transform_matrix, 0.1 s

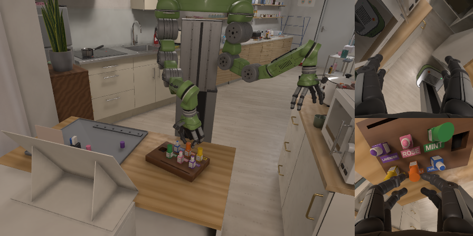R 545 -34 102, -13 12 -98, -70 -72 0, 32, tips 18 -24 146, 18 24 147, -18 23 146, -18 -23 146. L 391 510 253, 15 15 -98, 46 -89 -6, 126, tips 18 74 147, 18 -74 147, -18 -74 147, -18 74 147. Base. Camera 1491 -75 672, -90 -3 -43, -5 100 4
right matrix: 0.704 -0.698 -0.131 0.545 -0.687 -0.716 0.122 -0.034 -0.179 0.004 -0.984 0.102; gripper: 0.032; thumb: 0.018 -0.024 0.146; index: 0.018 0.024 0.147; middle: -0.018 0.023 0.146; ring: -0.018 -0.023 0.146
left matrix: 0.877 0.458 0.148 0.391 0.439 -0.887 0.145 0.510 0.198 -0.063 -0.978 0.253; gripper: 0.126; thumb: 0.018 0.074 0.147; index: 0.018 -0.074 0.147; middle: -0.018 -0.074 0.147; ring: -0.018 0.074 0.147
base: 0.000 0.000 0.000

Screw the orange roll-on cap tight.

right matrix: 0.828 -0.541 -0.147 0.543 -0.534 -0.841 0.087 -0.038 -0.171 0.006 -0.985 0.100
left matrix: 0.877 0.458 0.148 0.391 0.438 -0.887 0.147 0.510 0.198 -0.064 -0.978 0.253
